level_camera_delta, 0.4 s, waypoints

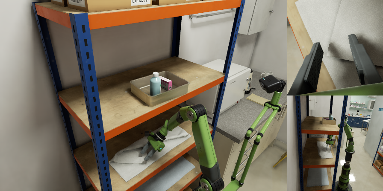R -4 879 806, -61 74 -27, -40 1 92, 45. Camera 1875, 0 50 86, 100 1 0

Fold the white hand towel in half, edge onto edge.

R503525495505500499500
